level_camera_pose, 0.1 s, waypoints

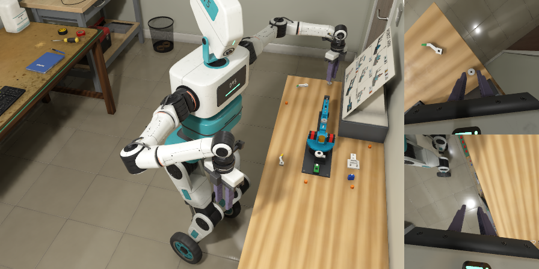R 31 1046 835, 0 100 0, 68 0 -74, 35. L 631 1210 1772, 0 100 0, 73 0 68, 32. Base. Camera 2110, -3 67 74, 100 4 0
R508762459500600500568500426035 L658803693500600500573500568032 B500500500

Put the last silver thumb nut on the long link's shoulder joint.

R508762459500600501568500426035 B499500500
